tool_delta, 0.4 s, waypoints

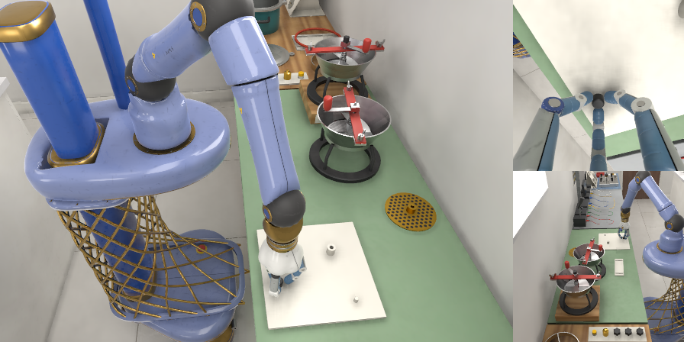R 46 730 397, 1 100 -2, 68 -2 -74, 21, tips 0 -18 147, 16 9 147, -16 9 147. Base. Camera 755, 0 70 71, 100 1 0

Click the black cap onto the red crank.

R500500500500500500480t500510497i487493495m513493495 B500500500
